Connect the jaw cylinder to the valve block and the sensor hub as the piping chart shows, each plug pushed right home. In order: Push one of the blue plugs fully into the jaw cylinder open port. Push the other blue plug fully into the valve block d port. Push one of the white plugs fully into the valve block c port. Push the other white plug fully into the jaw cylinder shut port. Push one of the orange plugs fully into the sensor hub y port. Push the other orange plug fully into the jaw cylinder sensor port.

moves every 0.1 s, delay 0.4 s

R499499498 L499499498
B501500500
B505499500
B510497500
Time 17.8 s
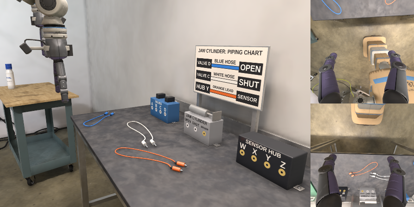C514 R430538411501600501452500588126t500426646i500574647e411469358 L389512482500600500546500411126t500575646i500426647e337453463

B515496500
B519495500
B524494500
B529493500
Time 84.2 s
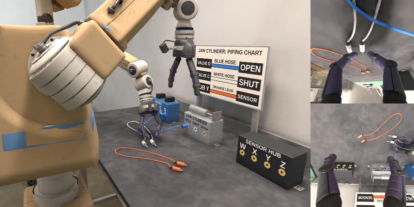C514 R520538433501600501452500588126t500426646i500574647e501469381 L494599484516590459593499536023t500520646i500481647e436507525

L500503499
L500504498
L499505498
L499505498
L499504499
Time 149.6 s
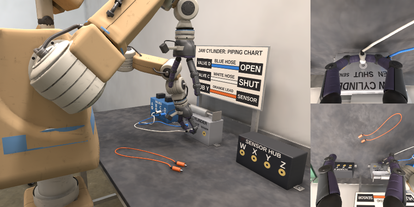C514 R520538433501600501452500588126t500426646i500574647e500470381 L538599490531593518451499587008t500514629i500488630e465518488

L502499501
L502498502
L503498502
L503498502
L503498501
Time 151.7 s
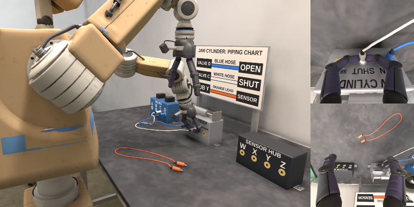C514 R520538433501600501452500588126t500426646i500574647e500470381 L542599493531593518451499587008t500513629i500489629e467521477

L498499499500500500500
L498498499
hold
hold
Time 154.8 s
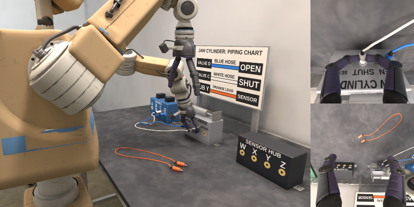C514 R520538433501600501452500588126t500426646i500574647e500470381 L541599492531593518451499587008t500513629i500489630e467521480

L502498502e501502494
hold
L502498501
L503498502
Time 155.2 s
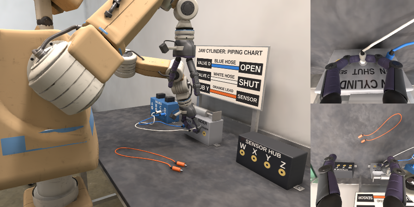C514 R520538433501600501452500588126t500426646i500574647e500470381 L542599492531593518451499587008t500514628i500489629e467522476

Li500521487e500500498
L503497502
hold
hold
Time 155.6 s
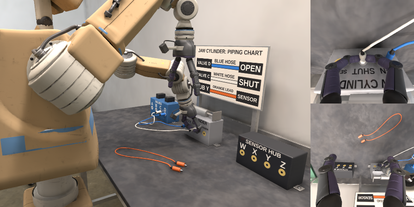C514 R520538433501600501452500588126t500426646i500574647e500470382 L542599493531593518451499587008t500514628i500489629e468522475

L503497502
hold
hold
hold
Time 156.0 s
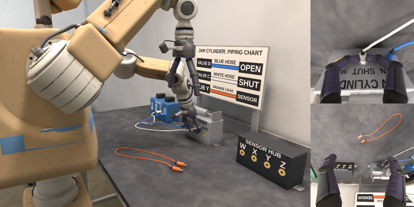C514 R520538433501600501452500588126t500426646i500574647e500470382 L542599493531593518451499587008t500514628i500489629e468522474

L501498502
L500498501
L499498500
L498498500
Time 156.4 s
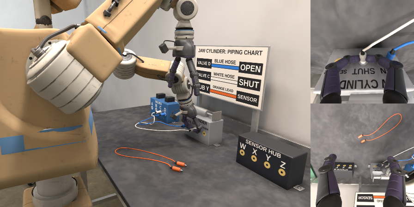C514 R520538433501600501452500588126t500426646i500574647e500470382 L542599493531593518451499587008t500514628i500489629e468522474

hold
hold
hold
hold
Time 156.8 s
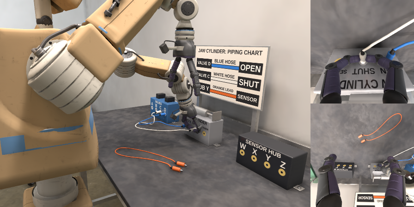C514 R520538433501600501452500588126t500426646i500574647e500470382 L542599493531593519451499587008t500514628i500489629e468521477

hold
L498498499
L497498498
L496498498
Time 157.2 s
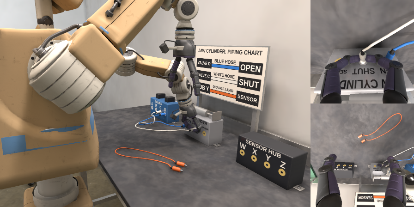C514 R520538433501600501452500588126t500426646i500574647e500470381 L542599493531593519451499587008t500514628i500489629e467520478

L495498497
hold
Lt500487493i500519487
Lt500486492i500521485
hold
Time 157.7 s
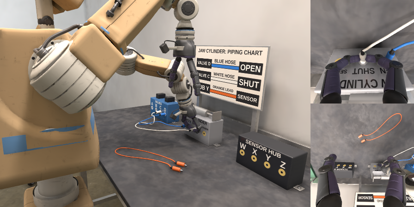C514 R520538433501600501452500588126t500426646i500574647e500470381 L542599493531593519451499587008t500514629i500489630e467519480

hold
L497498499
hold
hold
hold
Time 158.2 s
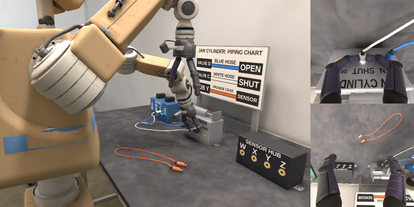C514 R520538433501600501452500588126t500426646i500574647e500469381 L542599492531593519451499587008t500514629i500489630e467519481

hold
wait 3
Lt500490494i500516490
Lt500497499i500505498
Lt500501500i500499500
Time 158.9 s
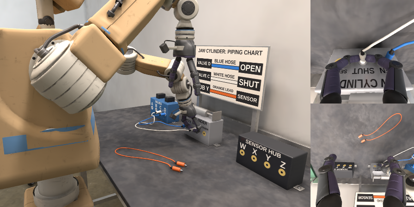C514 R520538433501600501452500588126t500426646i500574647e500469381 L542599492531593519451499587009t500514629i500489630e467519481

Lt500503500i500497500
Lt500505500i500494500
Lt500506500i500493500
Lt500504500
Lt500500501i500497500
hold
L495496498
L494492497
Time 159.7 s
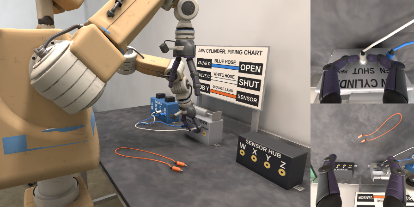C514 R520538433501600501452500588126t500426646i500574647e500469381 L542599492531593519451499587019t500519629i500483630e467519480

L493488497
L493486498
L492485497
L493484497
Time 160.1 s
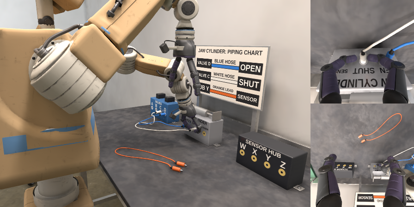C514 R520538433501600501452500588126t500426646i500574647e500470381 L541598492531593519451499587022t500520630i500481630e467518481

L493484496
L494485497
L494488497
L495492498
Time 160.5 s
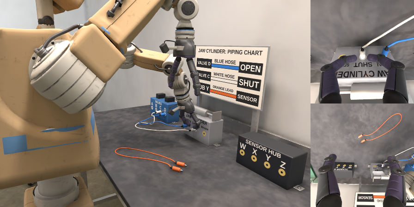C514 R520538433501600501452500588126t500426646i500574647e500469381 L539593491532593519451499587022t500520630i500481630e466514486

L497495499
hold
hold
hold
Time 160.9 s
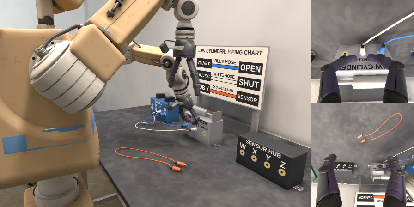C514 R520538433501600501452500588126t500426646i500574647e500469381 L538588490531593519451499587022t500520630i500481630e464510488

hold
hold
L497499500
hold
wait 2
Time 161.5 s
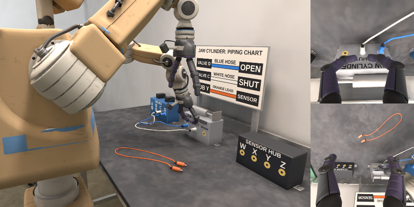C514 R520538433501600501452500588126t500426646i500574647e500469381 L538588490531593519451499587022t500520630i500481630e464509488

L493489498t500504499i500497500
L487479498t500506499i500495500
L480468500t500507500i500493500
L475464501i500495500e485473520
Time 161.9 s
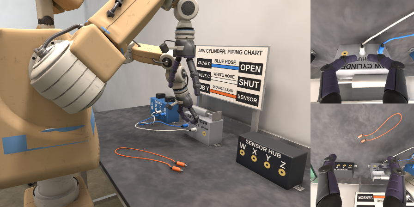C514 R520538433501600501452500588126t500426646i500574647e500469381 L537588490531593519451499587022t500520630i500481630e464509489

L472463502t500506501i500493500e482467519
L470467503t500504500i500496500e480465516
L468472504499500502500t500507503i500492503e478467513
L466475506498500503500t500503500i500496500
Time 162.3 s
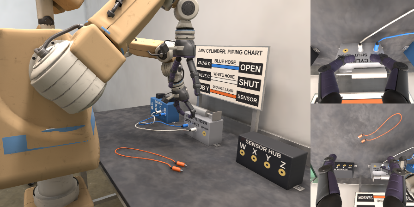C514 R520538433501600501452500588126t500426646i500574647e500469381 L532579490532593519451499587034t500526630i500475631e461504494

L464476508497501505500t500505505i500492508e475473513
L464477509497501505500t500505506i500494508
L462479510497501505500t500509512i500495510
L460480512497501505500t500504506i500497505e471483516
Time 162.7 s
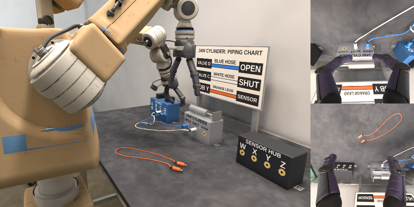C514 R520538433501600501452500588126t500426646i500574647e501469381 L520567492532593518451499587048t500533632i500468632e453490502

L459483514498501505500t500507507i500493507
L458485516498500505500t500502502i500497503e467486514
L460489515498500505500t500509503i500492503
L465491513497501505500t500510501i500490501
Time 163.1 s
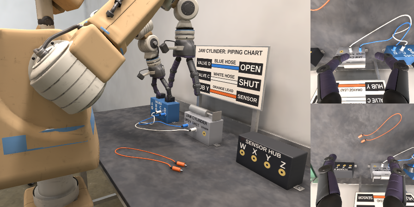C514 R520538433501600501452500588126t500426646i500574647e500470381 L506558496527595514452500588063t500541641i500460641e441481509

L472493510498501504500t500510501
L478496508499500503500t500505500e484495505
L487497503
L495498500500500501500
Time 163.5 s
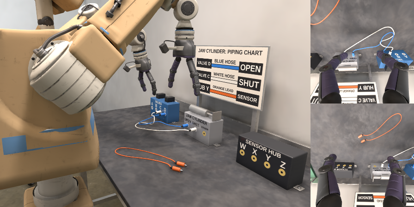C514 R520538433501600501452500588126t500426646i500574647e500470381 L490553502522597511453500588077t500547646i500453646e427475516

hold
hold
hold
hold
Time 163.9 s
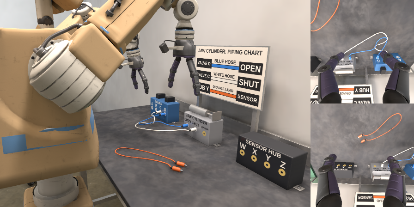C514 R520538433501600501452500588126t500426646i500574647e501470381 L482552506519598510453500588092t500554646i500446647e420474519

L500498498
L500498497
hold
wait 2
B500504500
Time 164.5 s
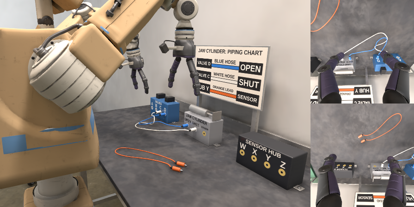C514 R520538433501600501452500588126t500426646i500574647e500470381 L482552506518598510454500589092t500554646i500446647e420474519

B501514500
B502528500
B502542500
B503553500
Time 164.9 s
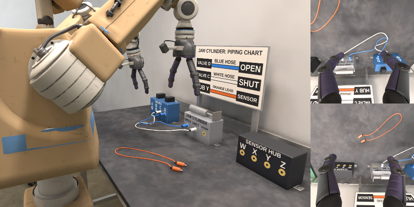C514 R520538433501600501452500588126t500426646i500574647e500470381 L482552505518598510454500589092t500554646i500446647e420474519

B503559500
B503562500
B503559500
L500498498 B503550500
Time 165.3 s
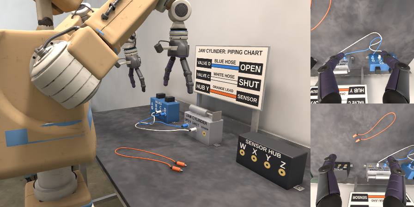C514 R515538445501600501452500588126t500426646i500574647e496470391 L477552517518598510453500589092t500554646i500446647e415474528

B502539500
B502526500
hold
hold
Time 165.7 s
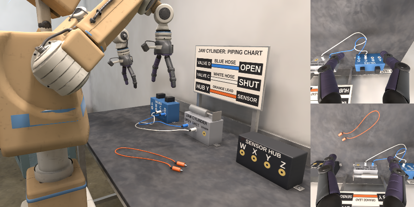C514 R504538468501600500452500588126t500426646i500574647e486470413 L466552540519598509454500589092t500554646i500446647e405474550

hold
hold
hold
hold
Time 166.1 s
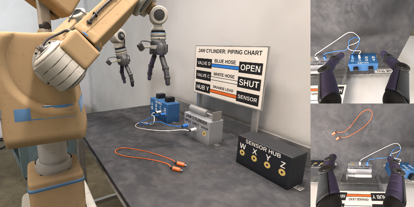C514 R501538475501600501452500588126t500426646i500574647e482469422 L463552548518598510454500589092t500554646i500446647e401473560

hold
hold
hold
hold
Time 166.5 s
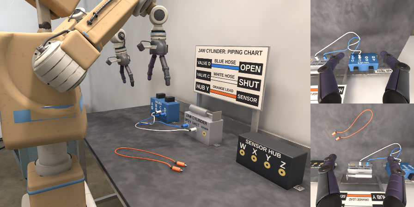C514 R501538475501600501452500588126t500426646i500574647e481470423 L463552548518598510454500589092t500554646i500446647e401474561

hold
hold
hold
hold
